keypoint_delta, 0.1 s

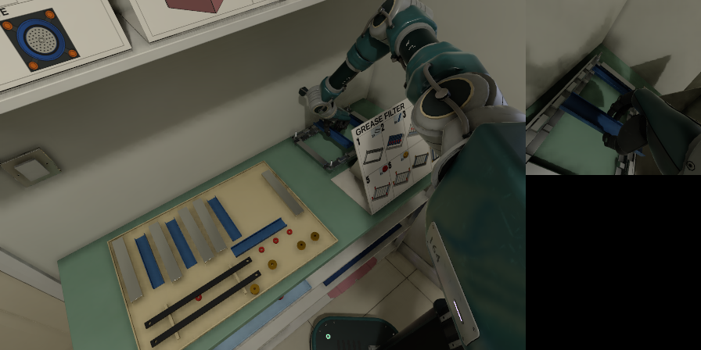R 222 725 830, 0 100 0, 83 0 55, 29, tips 14 25 124, 23 69 126, 6 69 125, -10 43 56, -22 42 51. Base. Camera 1649, -5 76 65, 100 7 0

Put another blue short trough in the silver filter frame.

R534501524512501508488501492t501513497i500494498m500493498r500500500l500500500 B500500500
